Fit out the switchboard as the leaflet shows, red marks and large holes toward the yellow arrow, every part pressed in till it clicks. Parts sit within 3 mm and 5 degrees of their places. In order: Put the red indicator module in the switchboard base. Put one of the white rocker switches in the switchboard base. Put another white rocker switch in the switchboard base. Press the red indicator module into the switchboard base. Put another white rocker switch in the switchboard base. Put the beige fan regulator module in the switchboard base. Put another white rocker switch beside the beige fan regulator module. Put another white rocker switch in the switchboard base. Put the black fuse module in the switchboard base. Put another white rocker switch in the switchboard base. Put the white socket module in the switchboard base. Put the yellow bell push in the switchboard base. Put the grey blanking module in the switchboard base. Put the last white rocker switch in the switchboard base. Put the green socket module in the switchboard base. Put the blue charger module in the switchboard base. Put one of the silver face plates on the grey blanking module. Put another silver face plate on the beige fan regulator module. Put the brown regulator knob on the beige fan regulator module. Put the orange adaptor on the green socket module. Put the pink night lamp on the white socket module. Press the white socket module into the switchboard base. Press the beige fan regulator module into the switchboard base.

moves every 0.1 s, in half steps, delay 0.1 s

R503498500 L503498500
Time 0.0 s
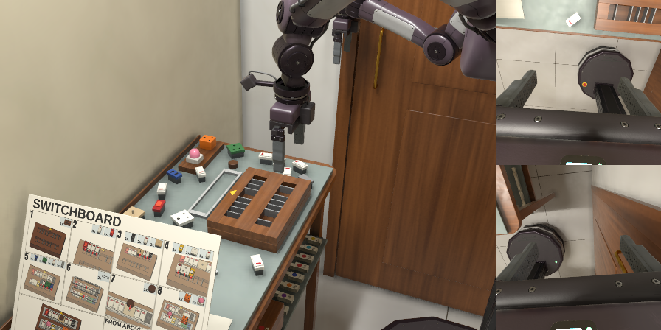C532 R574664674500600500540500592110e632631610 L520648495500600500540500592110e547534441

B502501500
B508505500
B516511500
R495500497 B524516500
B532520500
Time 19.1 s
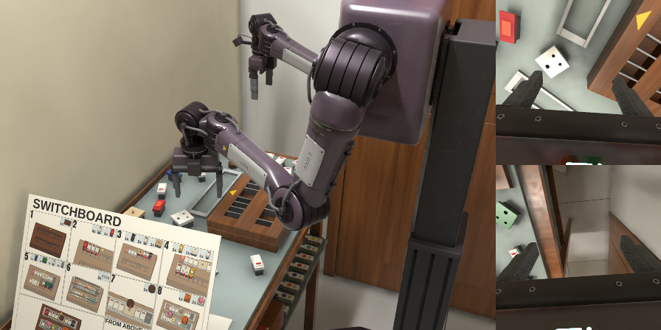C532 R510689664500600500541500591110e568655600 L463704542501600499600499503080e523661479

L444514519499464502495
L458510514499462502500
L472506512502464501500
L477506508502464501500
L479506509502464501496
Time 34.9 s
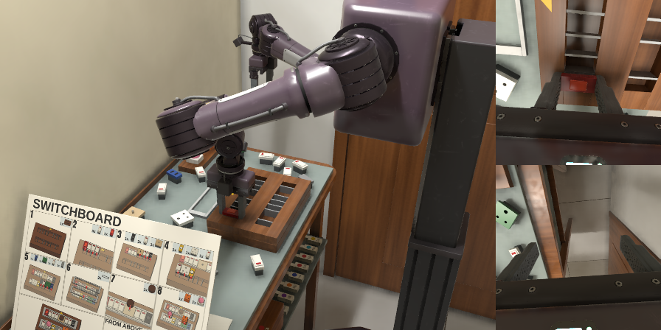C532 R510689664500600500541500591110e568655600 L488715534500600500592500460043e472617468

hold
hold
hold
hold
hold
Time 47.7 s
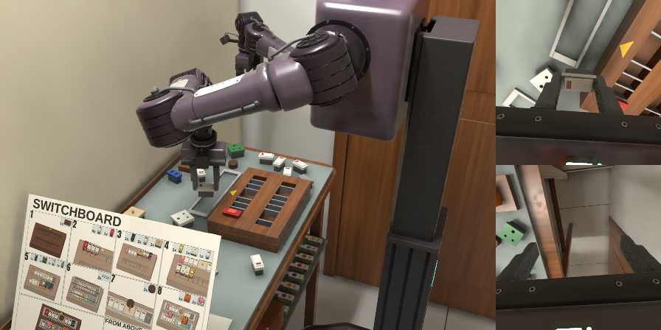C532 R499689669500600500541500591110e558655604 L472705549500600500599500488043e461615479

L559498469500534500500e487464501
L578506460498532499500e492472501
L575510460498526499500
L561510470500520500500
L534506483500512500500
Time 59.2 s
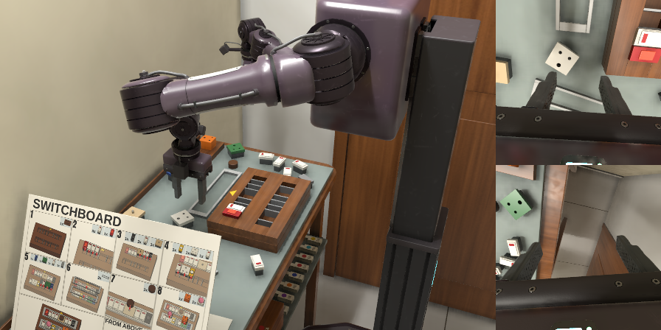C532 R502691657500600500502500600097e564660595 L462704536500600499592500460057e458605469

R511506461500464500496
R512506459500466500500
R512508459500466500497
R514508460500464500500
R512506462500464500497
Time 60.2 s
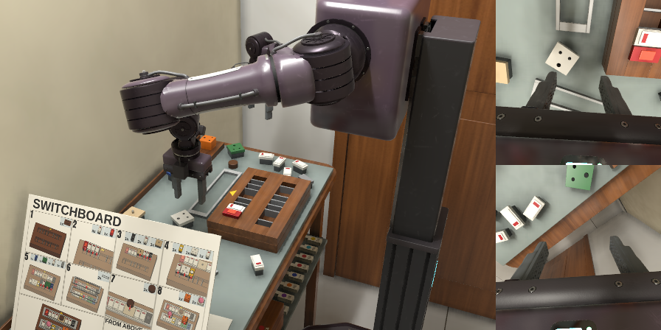C532 R508696636500600500439500579080e573665578 L462704536500600499592500460057e458605469

R512508462500464500497
R511508464500464500500
R511506464500464500496
R510506463500464500500
R511506461499466502497e520502480
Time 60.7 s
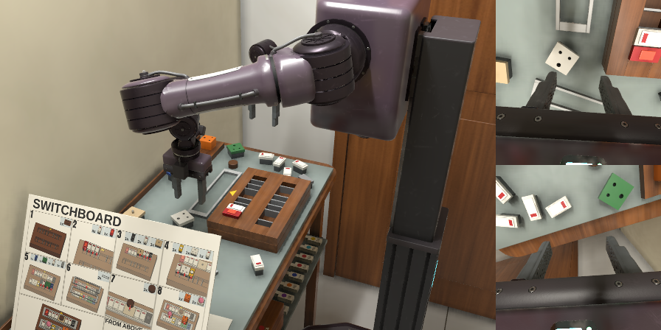C532 R510698626500600500416500554073e578665570 L462704536500600499592500460057e458605469

R512506459499466502500 Le499494504
R511504464500466500500
R506502477500478500500
hold
hold
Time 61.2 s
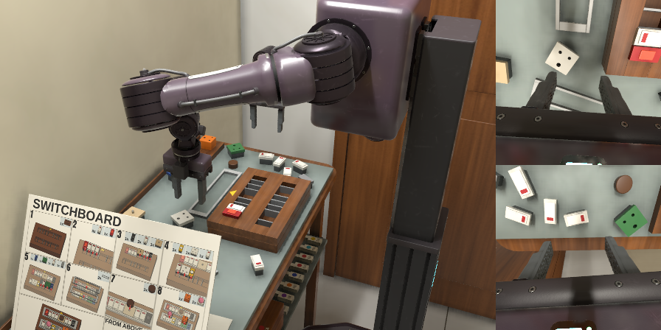C532 R512699619500600500406500533070e583664566 L462704536500600499592500460057e458604470

hold
R503498500
hold
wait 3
R502498497
hold
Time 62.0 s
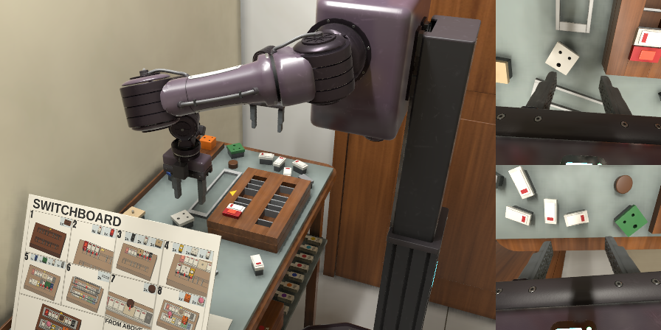C532 R512699619500600500406500533070e583664565 L462704536500600499592500460057e458604470

hold
hold
R499528492500494500491
R495556487500486500483
R497566483500484500500
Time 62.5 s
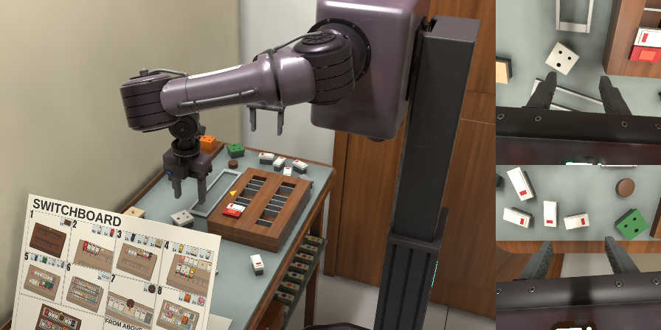C532 R512705617500600499404500528070e584664565 L462704536500600499592500460057e458604470

R498558486502486501500
R501546491
R502534497500496500500
R503518500
hold
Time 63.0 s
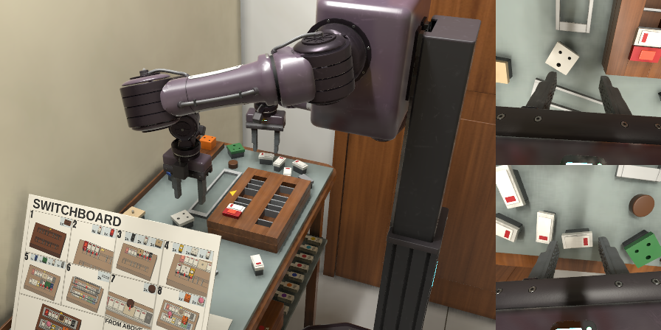C532 R511717616500600500402500521053e586664565 L462704536500600499592500460057e458604470

hold
R501498498
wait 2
R500506500
R500512503
R500514503
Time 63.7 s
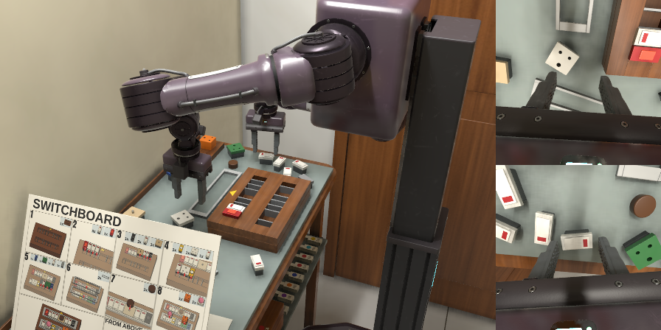C532 R511718616500600500402500521053e586664565 L462704536500600499592500460057e458604470

R500514500
R501514498500502500500
R503514500
hold
hold
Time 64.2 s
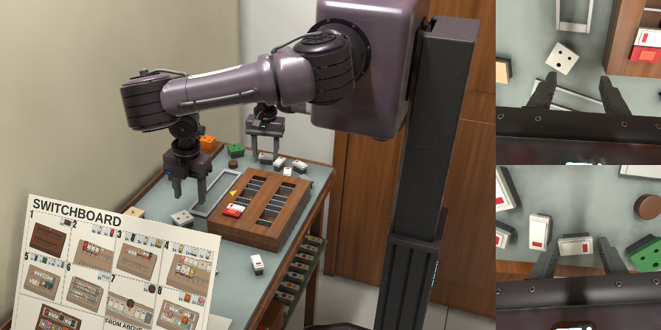C532 R511722616500600500402500522053e586664565 L462704536500600499592500460057e458604470

R501500498502500501460
R501500498500500500460
R501498498500500500460
hold
R503500500500500500460
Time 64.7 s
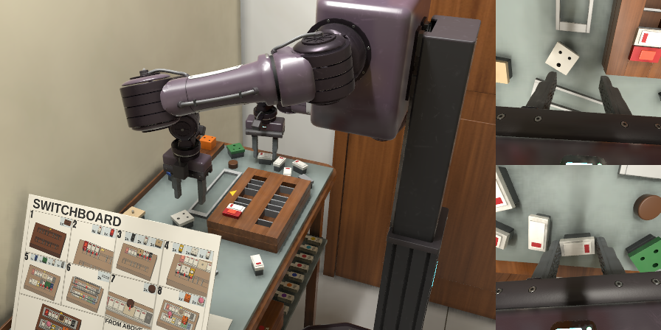C532 R511722616500600500402500522044e586664566 L462704536500600499592500460057e458604470

R503500500500500500490
R503500500500500500490
R501500498500500500490
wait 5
R503458500 L464500492500502500504
R500422493 L426502486500504500500
R492424463500504500500 L411502483500506500500
R485448428500508500500 L414502483500506500503
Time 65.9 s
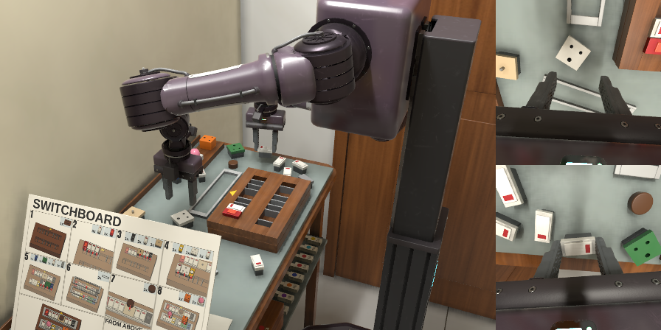C532 R511711615500600500403500523044e587663564 L451704534500600499591500458061e457603469

R482466411500508500500 L417504482502504501500
R482476408500508500500 L424506482502504501500
R479486406497508500500 L454502489
R477494405497508500500
R477498405500506500500 L502498501
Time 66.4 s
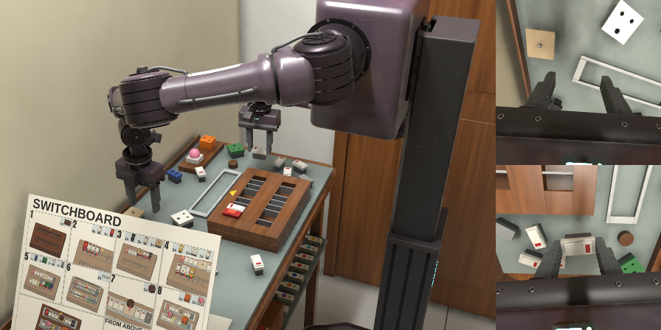C532 R505704590500600500405500530044e592663568 L433705531500600500589500455060e457602470

R477498405500506500500
R479498406499506502500
R478500408499506502500
R476500407497508500500
R478500408498508499500
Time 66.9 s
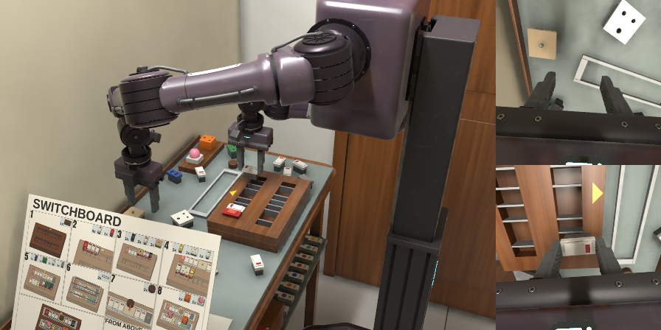C532 R498704565500600501407500536044e587664574 L433705531500600500589500455060e457602470

R481500417
R481502430499502502500
R484506450499502502500
R490508469 L503498500
R496504485
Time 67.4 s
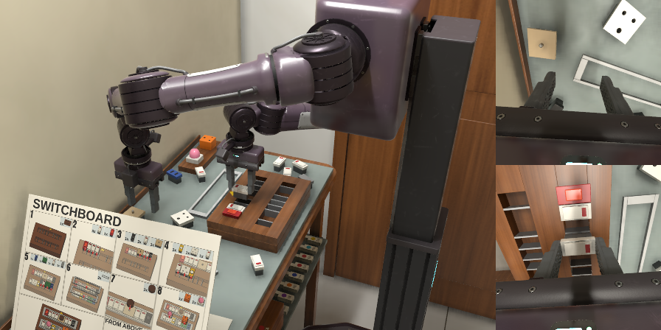C532 R493706546500600501408500540044e578665573 L433706531500600500589500455060e457602470

hold
hold
hold
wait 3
R503498502 L503498502
hold
